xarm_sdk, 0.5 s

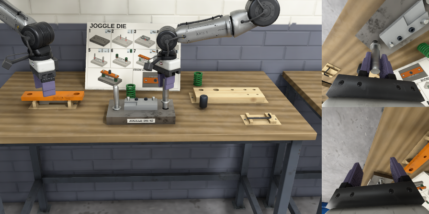R 54 -303 174, -1 -1 -100, -96 -26 1, 70. L 41 119 131, 0 0 -100, -93 -36 0, 24. Base. Camera 1181 -300 636, -85 30 -44, 32 95 2
right.set_servo_cartesian([53.8, -302.8, 173.9, 179.6, -0.2, -74.8])
right.set_gripper_position(633)
left.set_servo_cartesian([41.2, 119.4, 130.5, 180.0, -0.2, -69.2])
left.set_gripper_position(213)
base.move(0.0, 0.0, 0.0)

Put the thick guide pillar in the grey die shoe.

right.set_servo_cartesian([53.9, -302.7, 173.9, 179.6, -0.2, -74.8])
left.set_servo_cartesian([41.2, 120.0, 118.6, 180.0, -0.1, -69.1])
left.set_gripper_position(4)
base.move(-0.1, -0.2, 0.0)
